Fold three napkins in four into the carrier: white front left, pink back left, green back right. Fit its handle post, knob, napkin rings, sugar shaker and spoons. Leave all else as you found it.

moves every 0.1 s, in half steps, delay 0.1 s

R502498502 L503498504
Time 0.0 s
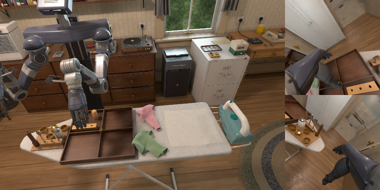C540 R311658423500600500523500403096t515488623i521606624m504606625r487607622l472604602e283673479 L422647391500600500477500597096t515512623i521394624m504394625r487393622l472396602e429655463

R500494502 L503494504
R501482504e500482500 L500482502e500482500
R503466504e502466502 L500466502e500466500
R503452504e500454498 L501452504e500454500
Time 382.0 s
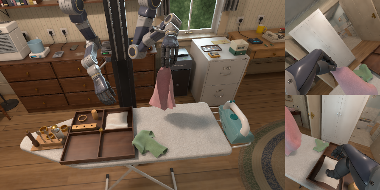C540 R456654432548588495512489401050t515514624i521579625m504580625r487580622l473582609e414618537 L525603428491588454518547586000t514457625i523449626m504448626r487453621l473451610e490621504

R492500502 L492498502 B500504500
R492500502 L492500502 B500505500
R490500502 L490500502 B500506500
R486498501 L486498501 B500507500
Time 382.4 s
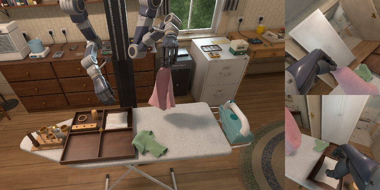C540 R456654432548588495512489401050t515514624i521579625m504580625r487580622l473582609e415618537 L524603428491588454518547586000t514457625i523449626m504448626r487453621l473451610e490621504

R482498502 L482498502 B500509500
R480498500 L480500502 B500510500
R478500500 L478500502 B500511500
R476500501 L478498500 B500512500
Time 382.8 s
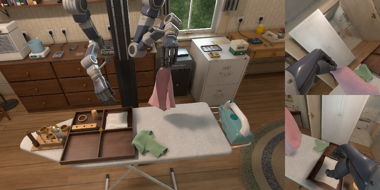C540 R456654432548588495512488401050t515514624i521579625m504580625r487580622l473582609e419618537 L524603428491588454518547586000t514457625i523449626m504448626r487453621l473451610e490620506

R476498501 L476498501 B500513500
R474498501 L474500501 B500513500
R471500500 L472500502 B500514500
R469500500 L469498500 B500515500
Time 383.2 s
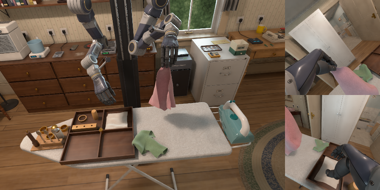C540 R456654432548588496512489401050t515514624i521579625m504580625r487580622l473582609e425618538 L524603428491588454518547586000t514457625i523449626m504448626r487453621l473451610e489617509

R467500500 L467498500 B500516500
R467498500 L467500500 B500516500
R469498500 L469500500 B500516500
R469500500 L469498500 B500516500
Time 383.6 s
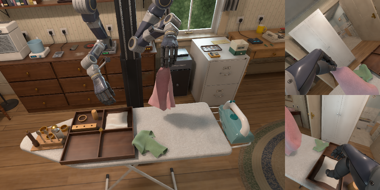C540 R456654432548588495512488401050t515514624i521579625m504580625r487580622l473582609e433618537 L524603428491588454518547586000t514457625i523449626m504448626r487453621l473451610e490614514

R467500500 L466498503 B500516500
R465500501 L465498501 B500517500
R467500500 L467500500 B500517500
R469498500 L470500502 B500516500
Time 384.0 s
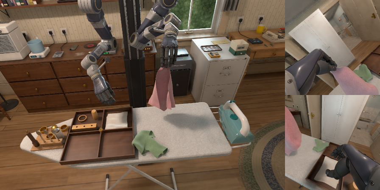C540 R456654432548587495511489401050t515514624i521579625m504580625r487580622l473582609e440619536 L524603428491588454518547586000t514457625i523449626m504448626r487453621l473451610e492611520

R469498500 L470498502 B500515500
R469498500 L469498500 B500515500
R469500500 L469500500 B500515500
R471500500 L472500502 B500514500
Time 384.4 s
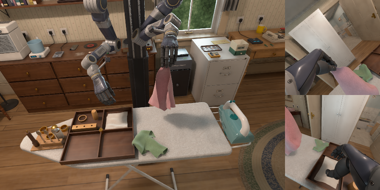C540 R456654432548588495512488401050t515514624i521579625m504580625r487580622l473582609e447620534 L524603428491588454518547586000t514457625i523449626m504448626r487453621l473451610e495607526

R476500501 L476498501 B500513500
R478498500 L478498500 B500512500
R478498500 L478498502 B500511500
R480498502 L480498502 B500510500
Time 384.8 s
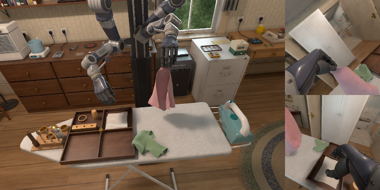C540 R456654432548588495511488401050t515514624i521579625m504580625r487580622l473582609e453621531 L524603428491588454518547586000t514457625i523449626m504448626r487453621l473451610e498604530

R482500502 L482498502 B500509500
R484500501 L484500501 B500508500
R488498500 L486500503 B500507500
R490498502 L490498502 B500506500
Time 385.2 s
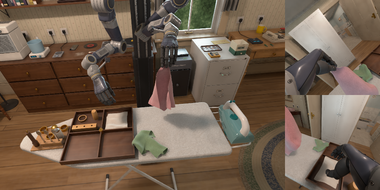C540 R456654432548588495512489401050t515514624i521579625m504580625r487580622l473582609e457622530 L524603428491588454518547586000t514457625i523449626m504448626r487453621l473451610e501602533

R492498502 L494498501 B500504500
L496498503 B500502500
R498500502
hold
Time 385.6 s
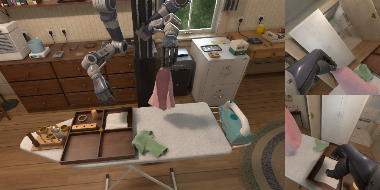C540 R456654432548588495511489401050t515514624i521579625m504580625r487580622l473582609e459622529 L524603428491588454518547586000t514457625i523449626m504448626r487453621l473451610e502601535

hold
hold
hold
hold
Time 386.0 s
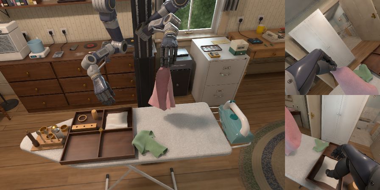C540 R455654432548588495511489401050t515514624i521579625m504580625r487580622l473582609e459622529 L524603428491588454518547586000t514457625i523449626m504448626r487453621l473451610e502601535

hold
hold
hold
hold
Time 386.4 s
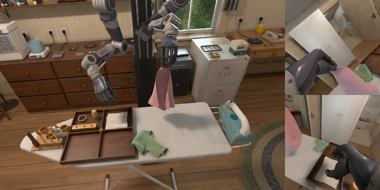C540 R456654432548588495511489401050t515514624i521579625m504580625r487580622l473582609e459622529 L524603428491588454518547586000t514457625i523449626m504448626r487453621l473451610e502601535

hold
hold
hold
hold
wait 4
